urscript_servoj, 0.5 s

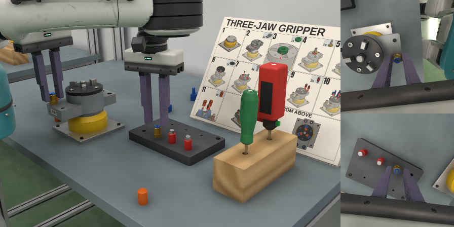R joints 91 30 -97 102 89 -84 38, 438 -105 68, 0 -1 -100, -56 83 0, 31. L joints 80 28 -79 140 89 -100 -146, 247 85 113, 1 -1 -100, -97 -24 -1, 26. Torso joints 386. Base. Camera 53 -853 414, 46 81 -37, 86 -50 -3
servoj([1.5815, 0.5288, -1.6893, 1.7831, 1.5571, -1.4664, 0.6660]) # right
rq_move(193) # right
servoj([1.4010, 0.4943, -1.3769, 2.4372, 1.5458, -1.7518, -2.5433]) # left
rq_move(203) # left
set_torso([0.386])
set_base([0.000, 0.000, 0.0000])

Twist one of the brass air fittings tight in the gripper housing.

servoj([1.3976, 0.4855, -1.3749, 2.4357, 1.5436, -1.7635, -1.9777]) # left
set_base([0.000, 0.000, 0.0001])
